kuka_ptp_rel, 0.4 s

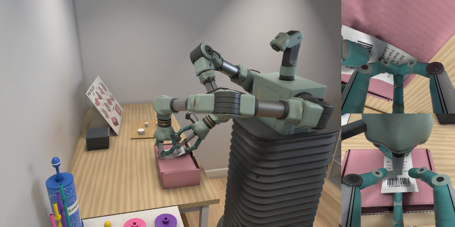R joints 122 -5 -131 123 -151 88 57, 508 -10 118, 76 -9 -64, -40 -85 -36, 46, tips 0 -30 147, 26 15 147, -28 16 146. L joints 102 1 -115 63 -93 88 87, 579 -14 76, 1 -1 -100, 54 84 0, 0, tips 0 7 132, 5 -2 132, -5 -2 132. Torso joints 307. Base. Camera 781 949 677, -22 -90 -38, -97 23 -1

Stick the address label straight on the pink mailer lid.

R: PTP_REL {A1 0.85, A2 -1.14, A3 1.01, A4 3.17, A5 -0.19, A6 2.59, A7 1.97}
R: GRIP(44.1)
R: SET_middle({middle_x 1.0, middle_y -0.1, middle_z 0.0})
L: PTP_REL {A1 0.14, A2 0.11, A3 0.04, A4 0.43, A5 -0.05, A6 -0.09, A7 0.34}
L: GRIP(18.7)
